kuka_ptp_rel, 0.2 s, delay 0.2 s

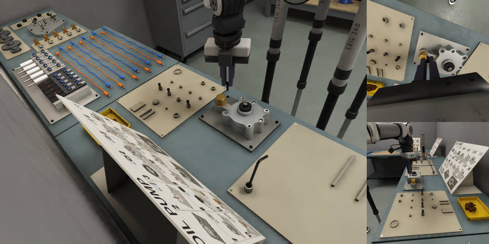R joints 55 95 -81 134 -80 92 -143, 571 77 111, -1 0 -100, -68 74 1, 9. Torso joints 580. Base. Camera 923 521 527, -28 -65 -71, -85 51 -13

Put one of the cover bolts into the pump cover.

PTP_REL {A1 -2.33, A2 -0.38, A3 -0.84, A4 0.96, A5 -0.95, A6 -0.34, A7 -2.84}
GRIP(5.8)
